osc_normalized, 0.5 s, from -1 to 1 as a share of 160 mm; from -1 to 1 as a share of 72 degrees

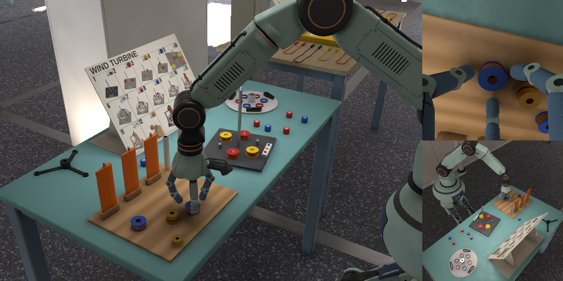R 472 254 40, 0 0 -100, 35 94 0, 50, tips 0 -33 147, 29 16 147, -28 16 147. Base. Camera -2 970 713, 44 -75 -50, -86 -50 0

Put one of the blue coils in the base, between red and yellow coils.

[-0.001, 0.001, -0.071, 0.000, 0.000, 0.000, 0.30, 0.000, 0.000, 0.000, 0.000, 0.000, 0.000, 0.000, 0.000, 0.000, 0.000, 0.000, 0.000]
